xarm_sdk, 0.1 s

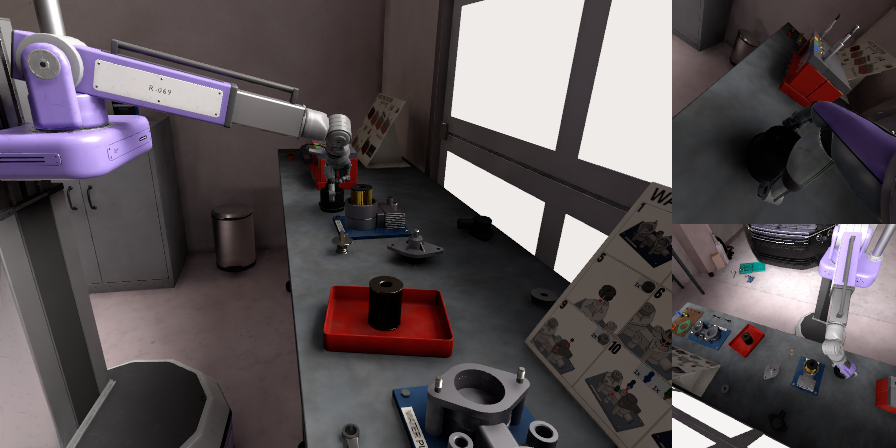R 627 245 51, 0 0 -100, 3 100 0, 89, tips 15 -5 122, 24 98 121, 6 99 123, -8 32 78, -18 32 70. Camera 596 -965 431, 3 93 -37, 100 -3 0
arm.set_servo_cartesian([627.0, 245.2, 51.4, 179.9, -0.2, 178.3])
arm.set_gripper_position(814)
arm.move_thumb(15.0, -5.2, 122.2)
arm.move_index(23.6, 98.5, 120.7)
arm.move_middle(6.4, 99.4, 123.2)
arm.move_ring(-8.3, 31.6, 78.3)
arm.move_little(-17.8, 32.2, 70.1)

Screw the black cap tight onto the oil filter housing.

arm.set_servo_cartesian([626.7, 245.1, 51.3, 180.0, -0.3, 179.8])
arm.set_gripper_position(697)
arm.move_thumb(15.0, 2.7, 122.2)
arm.move_index(23.6, 90.5, 122.7)
arm.move_middle(6.4, 91.4, 123.2)
arm.move_ring(-8.3, 31.5, 77.9)
arm.move_little(-17.7, 32.3, 71.0)
